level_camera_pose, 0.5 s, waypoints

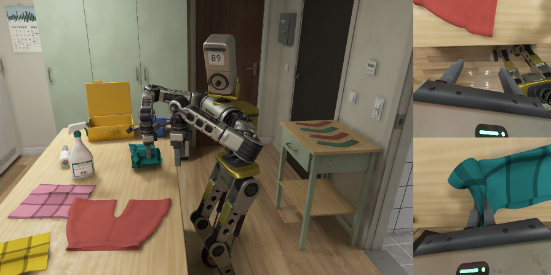R -279 661 1395, 0 100 -2, -28 2 96, 8. L -96 524 1088, 0 100 0, 12 0 99, 80. Base. Camera 746, 0 37 93, 100 -1 0
R430665599500600498472502596008 L476631522500600500512500599080 B500500500

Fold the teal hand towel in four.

R428657609503599488472512595006
